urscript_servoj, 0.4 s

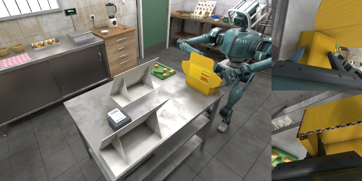R joints 81 39 -89 117 -125 87 84, 473 -130 854, 43 -6 -90, 9 100 -2, 9. L joints 124 44 -141 116 -61 6 49, 487 89 921, 39 -67 -63, -6 -70 71, 78. Torso joints 317. Base. Camera 1556 527 1634, -46 -65 -60, -79 61 -6
servoj([1.4108, 0.6755, -1.5619, 2.0356, -2.1755, 1.5128, 1.4665]) # right
rq_move(234) # right
servoj([2.1618, 0.7617, -2.4607, 2.0212, -1.0666, 0.1127, 0.8545]) # left
rq_move(74) # left
set_torso([0.317])
set_base([0.000, 0.000, 0.0000])

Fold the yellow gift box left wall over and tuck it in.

servoj([1.4104, 0.6599, -1.5863, 2.0328, -2.2058, 1.5328, 1.4652]) # right
rq_move(255) # right
servoj([2.2729, 0.5600, -2.5532, 2.0311, -1.6568, 0.1708, 1.5273]) # left
rq_move(84) # left
set_base([0.000, 0.000, 0.0001])
